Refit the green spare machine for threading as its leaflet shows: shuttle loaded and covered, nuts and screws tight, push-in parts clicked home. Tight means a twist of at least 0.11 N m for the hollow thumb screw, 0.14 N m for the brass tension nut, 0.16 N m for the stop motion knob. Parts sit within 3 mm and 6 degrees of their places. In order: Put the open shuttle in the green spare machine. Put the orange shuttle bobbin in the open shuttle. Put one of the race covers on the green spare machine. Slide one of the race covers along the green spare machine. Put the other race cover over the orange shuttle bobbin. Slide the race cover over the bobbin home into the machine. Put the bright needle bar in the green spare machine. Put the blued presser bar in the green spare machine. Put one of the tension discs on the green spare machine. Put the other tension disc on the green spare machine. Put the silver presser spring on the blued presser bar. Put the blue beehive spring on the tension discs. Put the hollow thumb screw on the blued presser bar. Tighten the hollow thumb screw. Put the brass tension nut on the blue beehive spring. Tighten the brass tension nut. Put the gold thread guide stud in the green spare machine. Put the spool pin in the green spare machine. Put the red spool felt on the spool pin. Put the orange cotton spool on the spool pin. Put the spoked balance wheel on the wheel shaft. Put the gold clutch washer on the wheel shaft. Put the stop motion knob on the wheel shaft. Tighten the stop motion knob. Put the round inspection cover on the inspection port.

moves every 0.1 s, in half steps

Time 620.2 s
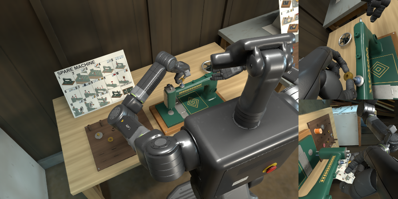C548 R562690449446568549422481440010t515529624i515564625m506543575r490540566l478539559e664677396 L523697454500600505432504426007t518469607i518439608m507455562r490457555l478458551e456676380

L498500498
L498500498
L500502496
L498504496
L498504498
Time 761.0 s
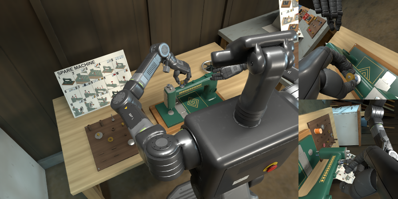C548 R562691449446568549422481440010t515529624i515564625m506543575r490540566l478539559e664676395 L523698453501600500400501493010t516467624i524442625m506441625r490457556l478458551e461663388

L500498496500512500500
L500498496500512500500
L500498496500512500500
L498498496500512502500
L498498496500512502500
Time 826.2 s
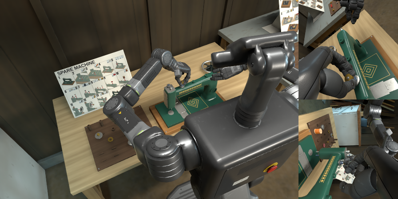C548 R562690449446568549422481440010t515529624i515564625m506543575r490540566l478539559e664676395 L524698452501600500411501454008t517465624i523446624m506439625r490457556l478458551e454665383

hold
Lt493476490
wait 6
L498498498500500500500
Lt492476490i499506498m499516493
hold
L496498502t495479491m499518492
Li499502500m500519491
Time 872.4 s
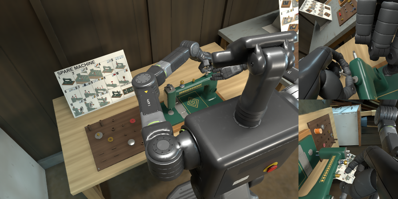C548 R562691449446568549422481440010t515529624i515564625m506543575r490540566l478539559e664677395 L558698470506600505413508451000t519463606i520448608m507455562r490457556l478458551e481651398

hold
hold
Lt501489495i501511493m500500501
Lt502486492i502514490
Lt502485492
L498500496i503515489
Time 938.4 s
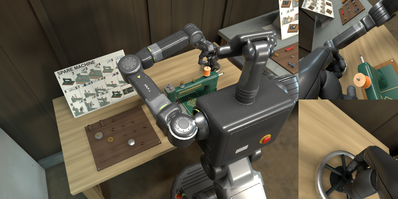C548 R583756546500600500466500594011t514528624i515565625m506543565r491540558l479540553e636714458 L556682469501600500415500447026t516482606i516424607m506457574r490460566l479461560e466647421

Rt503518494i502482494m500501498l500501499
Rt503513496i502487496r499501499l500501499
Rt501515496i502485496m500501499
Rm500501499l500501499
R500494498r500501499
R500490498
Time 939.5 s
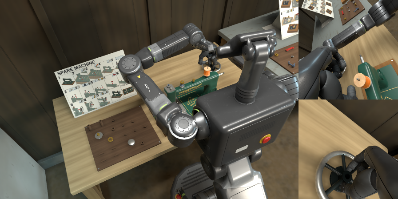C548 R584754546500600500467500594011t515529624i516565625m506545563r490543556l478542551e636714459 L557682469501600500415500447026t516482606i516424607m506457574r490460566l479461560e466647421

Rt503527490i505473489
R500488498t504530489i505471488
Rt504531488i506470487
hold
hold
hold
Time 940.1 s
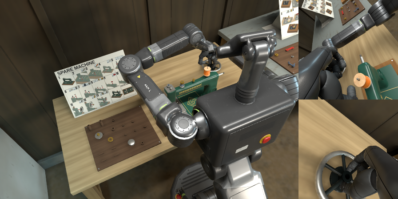C548 R584753546500600500467500594011t515529624i515564625m506545562r490543556l478542551e636713459 L557682469501600500415500447026t516482606i516424607m506457574r490460566l479461560e466647421

hold
R500488496500500504500
R500484494498500506500
R502474494496500508500
R504468492495500512500
R504462492495498516500
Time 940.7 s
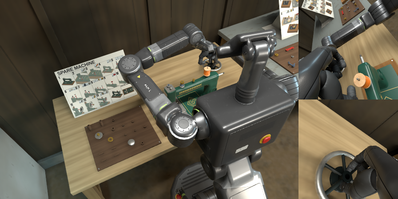C548 R584751545495600498467500594011t515529624i515564625m506545562r490543556l478542551e638713459 L557682469501600500415500447026t516482606i516424607m506457574r490460566l479461560e466647421

R503462490493498518500
R505458490493498520500
R507458488491500521500
R505460482491500521500
R505460480491500521500
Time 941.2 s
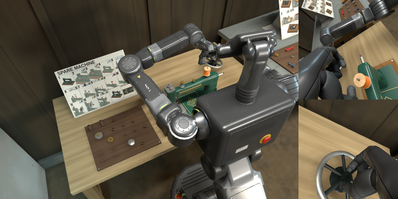C548 R585741542477597491466501594010t515529624i515564625m506545562r490543556l478542551e643712458 L557682469501600500415500447026t516482606i516424607m506457574r490460566l479461560e466647421

R507462480493498520500
R507464480493498520500
R507466478491498521500
R509464475491500521500
R509468473491500519500
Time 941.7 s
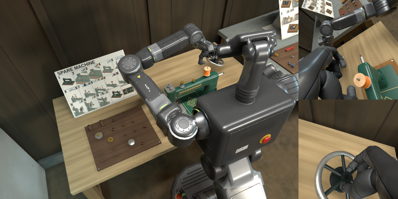C548 R586733537460590484465501594010t514530624i515564625m506545562r490543556l478542551e647712455 L557682469501600500415500447026t516482606i516424607m506457574r490460566l479461560e466647421

R508470471491498521500
R508472469491498521500
R508472469493498520500
R508474467493500520500
R510476465491500521500
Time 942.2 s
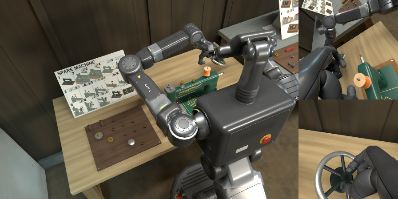C548 R588727530444580477464501593010t513530624i515564625m506545562r490543556l478542551e652714450 L557682469501600500415500447026t516482606i516424607m506457574r490460566l479461560e466647421

R510478465491498521500
R510478465491498521500
R508480464491498521500
R508480462491498519500e519510473
R508482462491498521500e518510471
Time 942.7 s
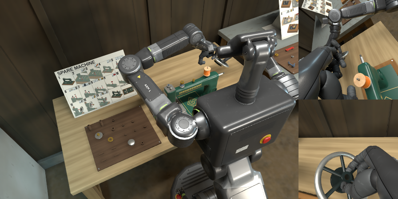C548 R590722520431567471462502593009t513530624i515564625m507545562r490543556l478542551e656718443 L557682469501600500415500447026t516482606i516424607m506457574r490460566l479461560e466647421

R510482461491500521500t507530487
R508484462491500521500
R508484462493498520500
R506484462493498520500
R506484462491498521500
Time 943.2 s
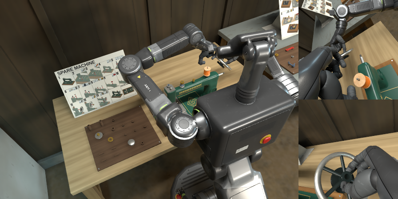C548 R592718511421551466462501592009t513531624i515564625m507545562r490543556l478542551e659722434 L557682469501600500415500447026t516482606i516424607m506457574r490460566l479461560e466647421

R506486462491498521500
R508488462491498521500
R508490462491498521500
R506490462491498521500
R506490462493498520500
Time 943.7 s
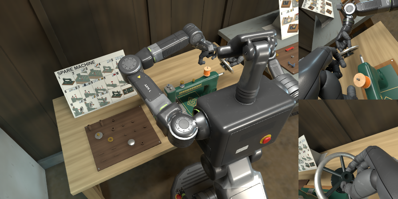C548 R594716501413533462460502592009t513531624i515564625m507545562r490543556l478542551e659727425 L557682469501600500415500447026t516482606i516424607m506457574r490460566l479461560e466647421

R506490464493498520500t507529488
R508490464491500521500
R506490464491500521500
R506492462491498521500
R506492462493498520500
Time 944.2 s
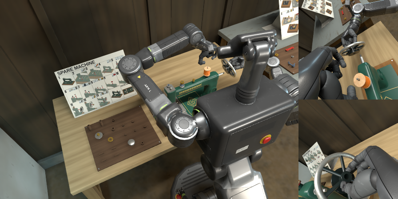C548 R595714492409514460460501592009t514531624i515564625m507545562r490543556l478542551e657732416 L557682469501600500415500447026t516482606i516424607m506457574r490460566l479461560e466647421

R506492466493498518500
R504492470495498514500
R503494476497498510500
R501494484496500508500
R499496490
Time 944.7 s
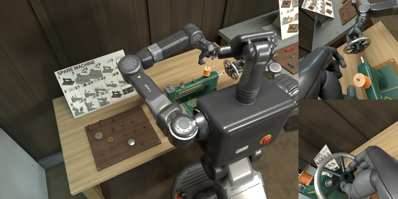C548 R597712486409501459459500591009t514531624i515564625m507545562r490543556l478542551e655734408 L557682469501600500415500447026t516482606i516424607m506457574r490460566l479461560e466647421

hold
hold
Rt508529488i506471488
hold
hold
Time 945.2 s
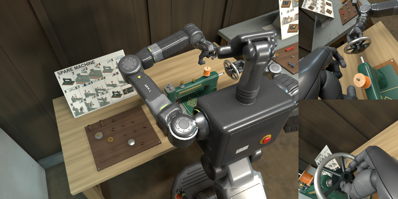C548 R597712485409500459459501591009t514531624i515564625m507545562r490543556l478542551e654735408 L557682469500600500415500447026t516482606i516424607m506457574r490460566l479461560e466647421

hold
hold
R498496498
hold
hold
R496496498500498502500
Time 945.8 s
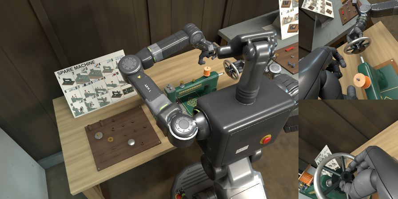C548 R597712485409500459459501591009t516531624i515564625m507545562r490543556l478542551e654735408 L557682469500600500415500447026t516482606i516424607m506457574r490460566l479461560e466647421

R496496498498498506500
R494498496496500508500
R494498496496500508500
R494498494495500512500
R494498494495500514500
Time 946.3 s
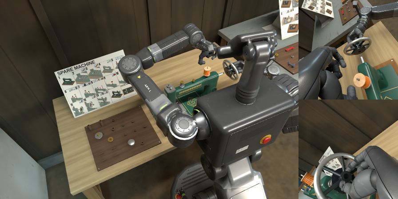C548 R596712485409493458458500591009t516531624i515564625m507545562r490543556l478542551e652736407 L557682469500600500415500447026t516482606i516424607m506457574r490460566l479461560e466647421

R494500494493498514500t505529488i506471487
R492498494493498514500
R492498494493498516500
R492500494495500514500
R494498496495500512500
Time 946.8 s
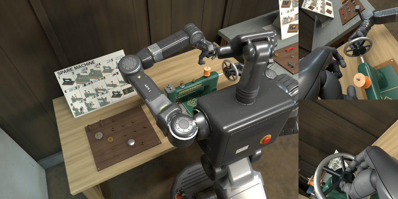C548 R594713484412478458457500590009t515531624i515564625m507545562r490543556l478542551e647739406 L557682469500600500415500447026t516482606i516424607m506457574r490460566l479461560e466647421

R494496496495500510500
R494496496496498508500
R496498496498498506500
R496498498498500504500
R498496498
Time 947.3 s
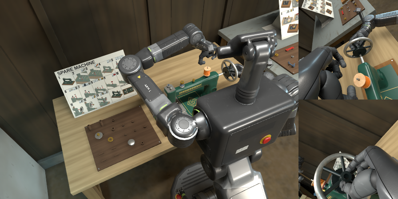C548 R594713484414471458457500590009t515531624i515564625m507545562r490543556l478542551e644740405 L557682469500600500415500447026t516482606i516424607m506457574r490460566l479461560e466647421

hold
hold
hold
R498496496
R494498496
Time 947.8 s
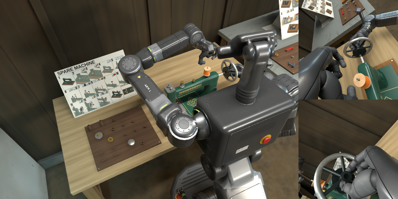C548 R593713484414471459457500590009t515531624i515564625m507545562r490543556l478542551e644740405 L557682469500600500415500447026t516482606i516424607m506457574r490460566l479461560e467647421

R492498494
R492498494
R492496494
R492496494t504529488
R492496494
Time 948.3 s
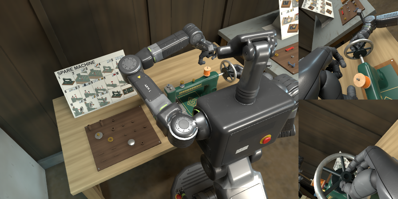C548 R592713483414471459457500590009t515531624i515564625m507545562r490543556l478542551e643740404 L557682469500600500415500447026t516482606i516424607m506457574r490460566l479461560e466647421

R492496494
R494494494
R494494494
R492494494
R490496495
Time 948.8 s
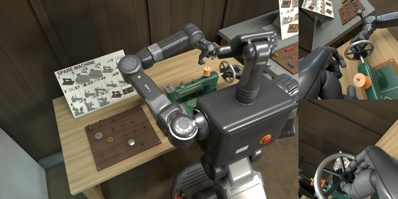C548 R590713483414471459457500590009t514531624i515564625m507545562r490543556l478542551e643740403 L557682469500600500415500447026t516482606i516424607m506457574r490460566l479461560e467647421

R490496495
R492496494
R492496494
R492496494
R492496494
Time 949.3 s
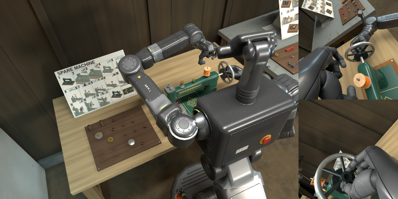C548 R589713482414471459457500590009t514531624i515564625m507545562r490543556l478542551e642741402 L557682469500600500415500447026t516482606i516424607m506457574r490460566l479461560e467647421

R492494494
R488494493
R498494498
hold
Rt507529488
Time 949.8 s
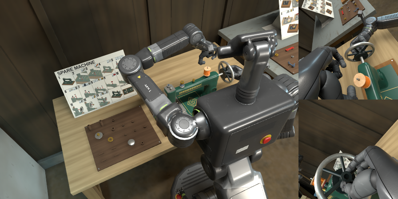C548 R588713482414471459457500590009t514531624i515564625m507545562r490543556l478542551e642741403 L556682469501600500415501447026t516482606i516424607m506457574r490460566l479461560e466647421

R498496496
hold
hold
hold
R498492496
hold
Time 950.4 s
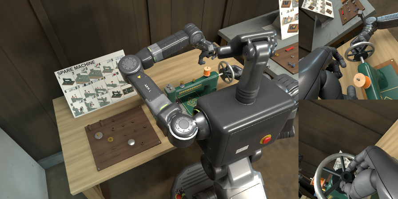C548 R589713482414471459457500590009t515531624i515564625m507545562r490543556l478542551e642741403 L557682469500600500415500447026t516482606i516424607m506457574r490460566l479461560e466647421

hold
R496494498
R494494496
hold
R496496496
